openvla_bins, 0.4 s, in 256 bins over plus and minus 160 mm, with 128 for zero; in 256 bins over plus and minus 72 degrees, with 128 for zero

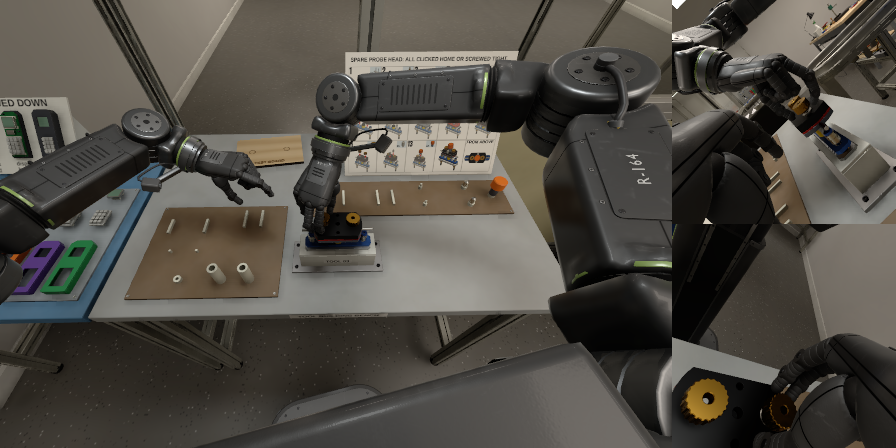R -23 -10 502, 0 59 81, -46 72 -53, 33, tips 13 17 105, 20 62 105, 5 62 105, -9 34 56, -18 33 50. L -165 -54 539, 42 58 69, -90 16 42, 46, tips 12 1 103, 13 -79 103, 5 -36 62, -8 -33 55, -18 -32 50. Base. Head -13 53. Camera 535, 0 -59 -80

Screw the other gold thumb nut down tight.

127 128 128 128 108 100 104 128 128 128 128 128 128 128 128 128 128 128 128 128 128 128 127 128 128 128 128 128 144 128 128 128 128 128 128 128 128 128 128 128 128 128 128 128 128 128 128 128 128
